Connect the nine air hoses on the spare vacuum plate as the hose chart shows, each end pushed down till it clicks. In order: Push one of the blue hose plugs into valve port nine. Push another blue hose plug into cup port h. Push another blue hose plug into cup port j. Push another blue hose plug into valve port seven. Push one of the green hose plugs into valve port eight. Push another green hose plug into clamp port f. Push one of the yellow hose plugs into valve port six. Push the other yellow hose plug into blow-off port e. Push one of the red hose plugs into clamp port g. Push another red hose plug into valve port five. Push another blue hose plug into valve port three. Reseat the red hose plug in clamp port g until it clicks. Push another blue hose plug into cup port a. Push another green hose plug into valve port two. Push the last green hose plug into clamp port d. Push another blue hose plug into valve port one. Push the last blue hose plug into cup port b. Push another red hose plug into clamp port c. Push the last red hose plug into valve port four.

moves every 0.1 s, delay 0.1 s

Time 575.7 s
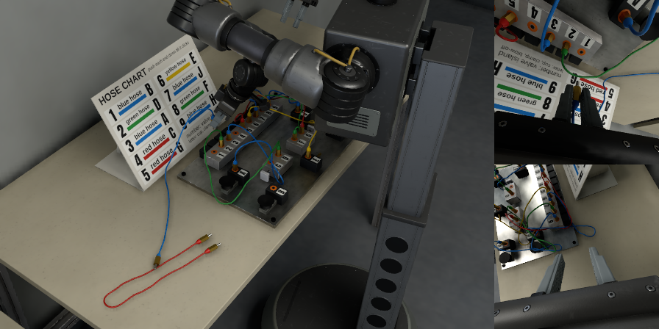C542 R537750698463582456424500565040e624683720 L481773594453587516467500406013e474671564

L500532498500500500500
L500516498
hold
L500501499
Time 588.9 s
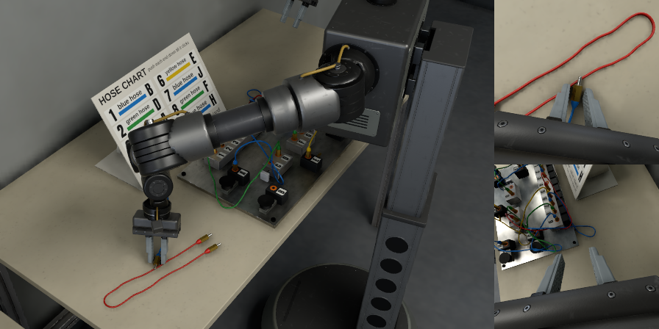C542 R537750698463582456424500565040e624683720 L448807499496594466400500510022e460699482

hold
hold
hold
hold
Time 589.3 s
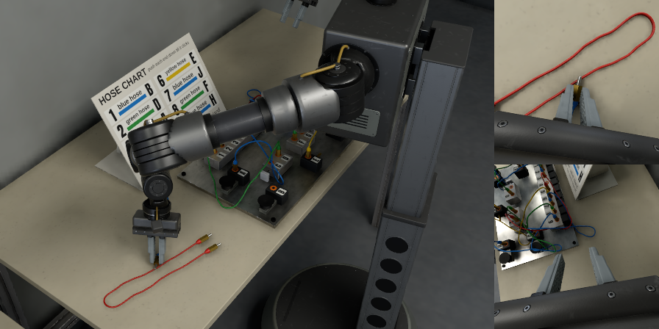C542 R537750698463582456424500565040e624683720 L448807499496594466400500510012e460699482

hold
L499495500500501500500
L497490500500503500500
L491486500501510500500
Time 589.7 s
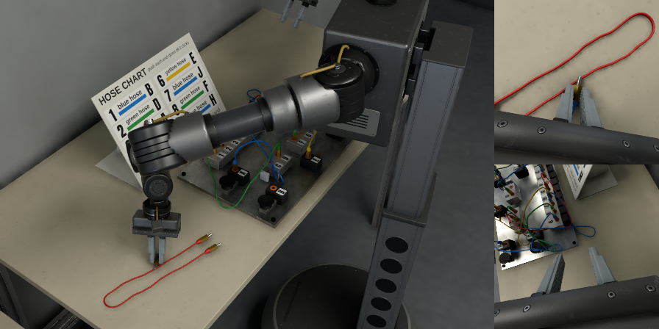C542 R537750698463582456424500565040e624683720 L448807499496594466401500510012e460698482

L485487500500518499500
L477492500500526500500
L474497501500531500500e503499490
L472500501500533500500e506504483
